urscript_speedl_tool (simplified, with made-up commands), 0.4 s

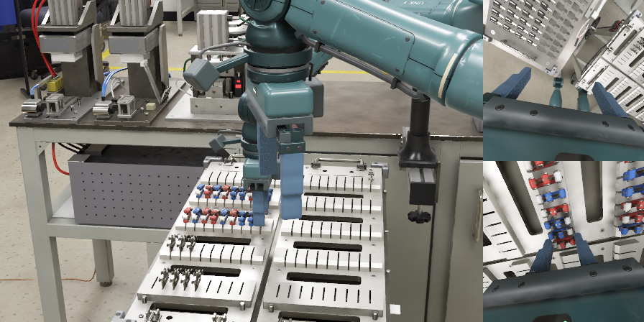R 22 598 1250, 0 100 0, 17 0 99, 39. L 33 314 730, 0 100 0, -16 0 99, 110. Base. Camera 1432, -1 37 93, 100 2 0

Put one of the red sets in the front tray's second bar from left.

right: speedl(in_tool([-0.013, -0.009, -0.101, 0.00, 0.00, 0.00]), a=5)
right: rq_move(254)
left: speedl(in_tool([0.000, 0.000, 0.000, 0.00, 0.00, 0.00]), a=5)
left: rq_move(0)
set_base([0.000, 0.000, 0.000])
